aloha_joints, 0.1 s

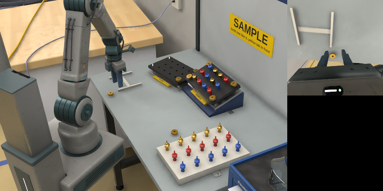R joints -8 17 12 126 -6 38 44, 428 120 862, 0 0 -100, -35 -94 0, 42. Torso joints 435. Base. Camera -667 -939 1782, 64 53 -55, 60 -80 -7
[-0.131, 0.294, 0.210, 2.194, -0.101, 0.667, 0.764, 0.38, 0.435, 0.000, 0.000, 0.000]

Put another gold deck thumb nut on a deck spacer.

[-0.149, 0.308, 0.271, 2.252, -0.146, 0.605, 0.670, 0.38, 0.435, 0.000, 0.000, 0.000]
